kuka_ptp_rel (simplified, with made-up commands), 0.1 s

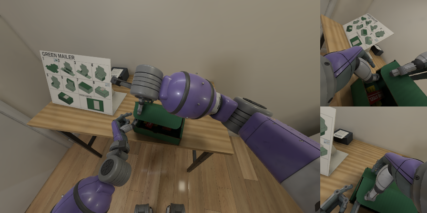R joints 87 14 -70 113 30 -104 101, 478 70 960, 3 28 -96, 96 -29 -6, 67, tips 12 -10 122, 21 72 126, 4 72 125, -13 72 122. L joints 9 27 -32 132 -54 -55 146, 439 122 910, 83 -49 -26, -51 -86 0, 13, tips 15 -27 124, 15 -67 125, 7 -43 74, -10 -40 66. Torso joints 430. Base. Head 0 50. Camera 164 0 1308, 64 0 -76, 0 -100 0

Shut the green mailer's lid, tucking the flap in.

R: GRIP(65.1)
L: PTP_REL {A1 -0.86, A2 0.80, A3 0.67, A4 0.69, A5 0.18, A6 0.22, A7 0.38}
L: GRIP(12.8)
